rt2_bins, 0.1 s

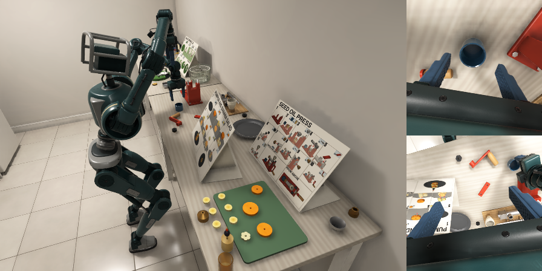R 351 26 405, 0 0 -100, 0 100 0, 110. L 403 224 93, 0 1 -100, 96 26 0, 76. Base. Camera 136 -1282 785, 23 80 -55, 95 -30 -5

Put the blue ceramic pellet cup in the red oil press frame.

0 128 128 128 128 128 128 0 128 127 127 128 128 128 80 128 128 128
